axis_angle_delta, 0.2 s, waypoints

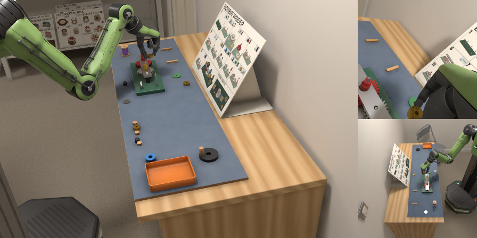R 575 -201 128, 0 0 -100, 99 -17 0, 10, tips 15 31 124, 15 66 125, 6 45 65, -10 41 58. Base. Camera -373 -1304 780, 58 60 -55, 68 -73 -6

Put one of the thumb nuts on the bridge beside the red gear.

position: 1.3 2.5 0.3; rotation: 0.00 0.02 1.00 5.3; gripper: 0.0; thumb: 0.0 0.5 -0.1; index: 0.1 -0.6 -0.1; middle: 0.0 0.0 0.0; ring: 0.0 0.0 0.0
base: 0.0 0.0 0.0
